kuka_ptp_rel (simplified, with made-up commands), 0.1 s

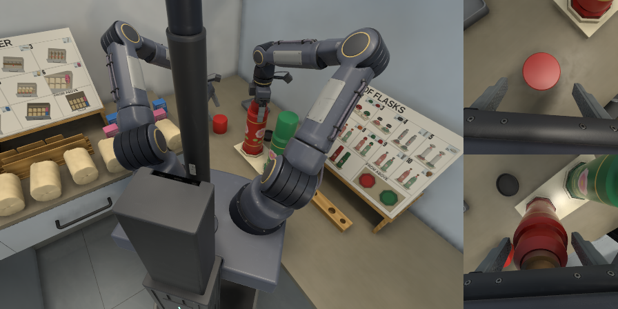R joints 2 39 38 97 -43 69 -54, 448 -61 228, 0 0 -100, -95 -32 0, 92. L joints 21 53 26 84 -20 48 -81, 545 151 104, 0 -43 -90, -100 -2 0, 99. Torso joints 569. Base. Camera -345 -141 819, 67 15 -73, 26 -96 4

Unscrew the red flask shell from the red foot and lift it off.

R: PTP_REL {A1 -1.60, A2 -0.80, A3 -2.42, A4 0.26, A5 1.33, A6 -1.09, A7 12.02}
